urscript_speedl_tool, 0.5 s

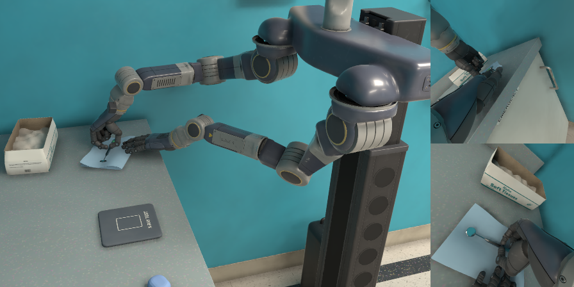R -322 696 1283, 17 98 -2, -98 18 13, 0, tips 17 36 107, 19 55 108, 6 44 64, -10 43 57, -21 41 52. L -184 740 1289, -26 95 17, 89 30 -35, 30, tips 56 -104 74, 26 -144 97, 4 -153 102, -18 -145 97, -40 -121 88. Camera 1584, 1 46 89, 100 -1 0

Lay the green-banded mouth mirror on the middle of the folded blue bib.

speedl(in_tool([-0.005, 0.000, -0.010, 0.00, 0.00, 0.00]), a=5) # right
rq_move(254) # right
set_thumb([0.000, 0.000, 0.000]) # right
set_index([0.000, 0.000, 0.000]) # right
set_middle([0.000, 0.000, 0.000]) # right
set_ring([0.000, 0.000, 0.000]) # right
set_little([0.000, 0.000, 0.000]) # right
speedl(in_tool([0.000, 0.000, 0.000, 0.00, 0.00, 0.00]), a=5) # left
rq_move(186) # left
set_thumb([0.000, 0.000, 0.000]) # left
set_index([0.000, 0.000, 0.000]) # left
set_middle([0.000, 0.000, 0.000]) # left
set_ring([0.000, 0.000, 0.000]) # left
set_little([0.000, 0.000, 0.000]) # left
